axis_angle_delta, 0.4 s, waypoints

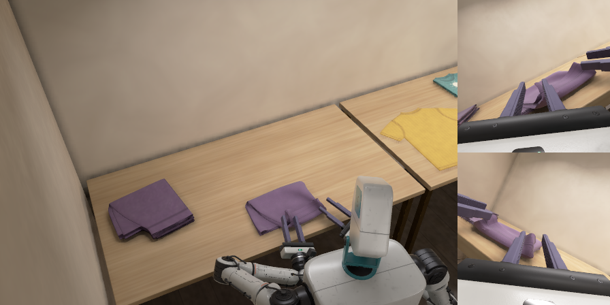R 530 -125 858, 81 53 24, 46 -84 30, 42. L 499 49 865, 98 -14 16, -9 -95 -29, 42. Base. Camera -594 522 2278, 73 -16 -66, -27 -96 -6

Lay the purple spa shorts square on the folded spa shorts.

right position: 0.1 -0.2 0.1; rotation: -0.07 -0.64 -0.76 0.1
left position: 0.0 0.1 0.1; rotation: 0.04 -0.32 0.95 0.1
base: 0.0 0.0 0.0
